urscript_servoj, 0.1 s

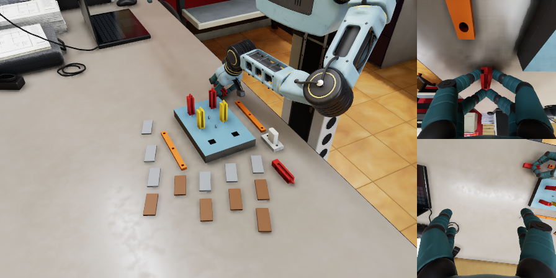R joints 102 82 -79 116 -79 109 126, 382 -361 313, 0 0 -100, 0 100 0, 112, tips 19 -66 131, 19 66 131, -19 66 131, -19 -66 131. L joints 48 21 -93 112 -128 56 81, 253 -119 26, -10 -54 -84, 98 -18 0, 12, tips 19 14 130, 19 -14 130, -19 -6 127, -19 6 127. Torso joints 674. Camera 869 690 680, -42 -62 -66, -82 58 -2
servoj([1.7722, 1.4358, -1.3852, 2.0258, -1.3704, 1.9020, 2.1978]) # right
rq_move(0) # right
set_thumb([0.019, -0.066, 0.131]) # right
set_index([0.019, 0.066, 0.131]) # right
set_middle([-0.019, 0.066, 0.131]) # right
set_ring([-0.019, -0.066, 0.131]) # right
servoj([0.8425, 0.3611, -1.6183, 1.9621, -2.2352, 0.9807, 1.4198]) # left
rq_move(228) # left
set_thumb([0.019, 0.014, 0.130]) # left
set_index([0.019, -0.014, 0.130]) # left
set_middle([-0.019, -0.006, 0.127]) # left
set_ring([-0.019, 0.006, 0.127]) # left
set_torso([0.674])

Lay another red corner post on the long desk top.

servoj([0.8422, 0.3587, -1.6193, 1.9604, -2.2378, 0.9825, 1.4218]) # left
rq_move(255) # left
set_thumb([0.019, 0.009, 0.128]) # left
set_index([0.019, -0.006, 0.127]) # left
set_middle([-0.019, -0.003, 0.126]) # left
set_ring([-0.019, 0.003, 0.126]) # left
